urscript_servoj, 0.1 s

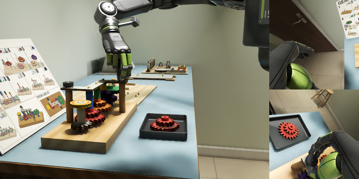R joints 104 76 -118 97 129 -68 -85, 388 -342 971, 0 -1 -100, -5 100 -1, 22, tips 13 29 124, 24 65 125, 6 66 125, -10 40 59, -21 40 53. L joints 108 6 -63 96 71 -116 81, 424 -45 1272, 0 0 -100, -100 0 0, 96, tips 15 12 123, 21 -106 124, 4 -106 125, -13 -107 122, -28 -104 102. Torso joints 474. Base. Camera 665 492 1108, -35 -91 -20, -93 36 0
servoj([1.8082, 1.3229, -2.0576, 1.7005, 2.2564, -1.1810, -1.4817]) # right
rq_move(197) # right
set_thumb([0.013, 0.029, 0.124]) # right
set_index([0.024, 0.065, 0.125]) # right
set_middle([0.006, 0.066, 0.125]) # right
set_ring([-0.010, 0.040, 0.059]) # right
set_little([-0.021, 0.040, 0.053]) # right
servoj([1.8781, 0.0995, -1.0973, 1.6682, 1.2431, -2.0161, 1.4123]) # left
rq_move(0) # left
set_thumb([0.015, 0.012, 0.123]) # left
set_index([0.021, -0.106, 0.124]) # left
set_middle([0.004, -0.106, 0.125]) # left
set_ring([-0.013, -0.107, 0.122]) # left
set_little([-0.028, -0.104, 0.102]) # left
set_torso([0.474])
set_base([0.000, 0.000, 0.0000])

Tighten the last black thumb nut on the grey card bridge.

servoj([1.8246, 1.4805, -2.0518, 1.8805, 2.0752, -0.9312, -1.0269]) # right
rq_move(237) # right
set_thumb([0.017, 0.043, 0.120]) # right
set_index([0.023, 0.058, 0.123]) # right
set_middle([0.006, 0.060, 0.122]) # right
set_ring([-0.010, 0.041, 0.057]) # right
servoj([1.8774, 0.0998, -1.0981, 1.6684, 1.2423, -2.0155, 1.4120]) # left
set_base([0.000, 0.000, -0.0001])
